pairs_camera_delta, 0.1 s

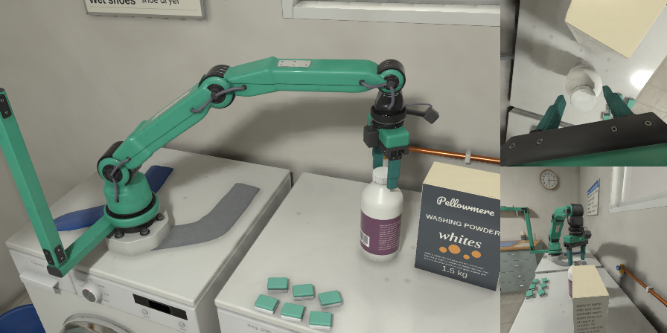R 288 14 1082, 9 85 52, 16 51 -85, 70. Camera 823, -9 -85 -52

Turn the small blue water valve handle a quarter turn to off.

position x=-1 y=-19 z=-5 rotation rx=-0.7 ry=-3.5 rz=-3.8
